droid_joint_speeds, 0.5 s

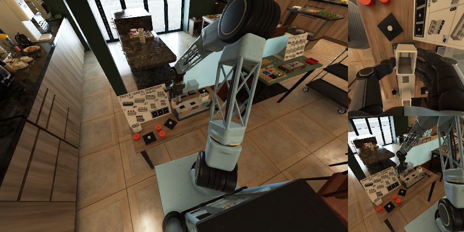R joints 30 34 32 113 -28 38 17, 667 -41 230, 5 1 -100, 100 4 5, 44, tips 0 -35 175, 30 32 178, 0 32 178, -30 33 178. Torso joints 555. Base. Camera 10 181 938, 57 -18 -80, -30 -96 0

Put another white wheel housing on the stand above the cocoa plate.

[0.37, 0.11, 0.02, -0.19, 0.01, 0.10, -0.51, 0.81, 0.000, 0.000, 0.000, 0.000, 0.000, 0.000, 0.000, 0.000, 0.000, 0.000, 0.000, 0.000, -0.001, 0.000, 0.000, 0.000]
